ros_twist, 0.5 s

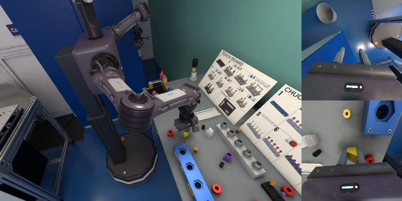R 396 -368 36, 0 0 -100, -99 -15 0, 27. L 323 532 143, -1 0 -100, -43 -90 0, 46. Base. Camera 180 -795 707, 10 74 -66, 97 -22 -11

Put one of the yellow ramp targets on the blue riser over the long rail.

right_twist: {linear: {x: 0.006, y: 0.043, z: 0.133}, angular: {x: -0.01, y: 0.01, z: 0.19}}
right_gripper: {position: 0.000}
left_twist: {linear: {x: 0.000, y: 0.000, z: 0.000}, angular: {x: 0.00, y: 0.00, z: 0.00}}
left_gripper: {position: 0.046}
cmd_vel: {linear: {x: 0.000, y: 0.000}, angular: {z: 0.000}}
